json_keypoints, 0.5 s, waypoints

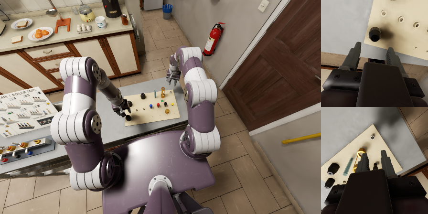R 553 -270 972, -1 0 -100, -52 -85 1, 31. L 415 129 956, 0 0 -100, 0 -100 0, 61. Base. Camera 6 -18 1714, 44 -13 -89, -27 -96 0
{"right": {"points": [553.6, -269.4, 1092.1, 566.0, -248.1, 972.0, 539.6, -291.5, 972.3]}, "left": {"points": [415.0, 128.2, 1076.3, 414.6, 87.9, 956.1, 414.6, 169.2, 956.4]}, "base": [0.0, 0.0, 0.000]}

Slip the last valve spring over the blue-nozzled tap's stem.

{"right": {"points": [562.1, -269.4, 997.5, 575.7, -247.7, 877.5, 548.9, -291.0, 877.5]}, "left": {"points": [415.2, 128.0, 1012.0, 415.4, 87.6, 891.9, 415.3, 168.9, 892.1]}, "base": [0.0, -0.2, 0.000]}
